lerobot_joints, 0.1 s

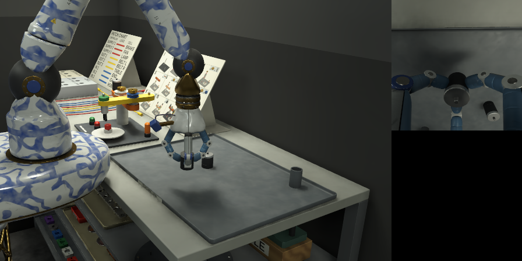R joints 13 21 -11 129 7 30 -93, 383 -135 80, 0 -1 -100, 44 90 -1, 28, tips 0 -22 131, 20 11 131, -19 11 131. Torso joints 589. Base. Camera -82 -987 499, 47 82 -32, 87 -49 3
{"j1.pos": 12.9, "j2.pos": 20.8, "j3.pos": -10.6, "j4.pos": 128.9, "j5.pos": 6.5, "j6.pos": 30.4, "j7.pos": -92.5, "grip.pos": 20, "thumb_x.pos": 0.0, "thumb_y.pos": -21.7, "thumb_z.pos": 131.1, "index_x.pos": 19.7, "index_y.pos": 11.1, "index_z.pos": 130.6, "middle_x.pos": -19.4, "middle_y.pos": 10.8, "middle_z.pos": 130.5, "t1.pos": 589.0, "forward.pos": 0.0, "left.pos": 0.0, "turn_left.pos": 0.0}

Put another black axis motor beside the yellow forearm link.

{"j1.pos": 1.2, "j2.pos": 17.9, "j3.pos": -12.6, "j4.pos": 129.6, "j5.pos": 6.9, "j6.pos": 32.9, "j7.pos": -82.7, "grip.pos": 9, "thumb_x.pos": 0.0, "thumb_y.pos": -10.6, "thumb_z.pos": 124.6, "index_x.pos": 4.7, "index_y.pos": 2.6, "index_z.pos": 119.9, "middle_x.pos": -4.2, "middle_y.pos": 2.6, "middle_z.pos": 119.7, "t1.pos": 589.3, "forward.pos": 0.2, "left.pos": 0.2, "turn_left.pos": 0.0}
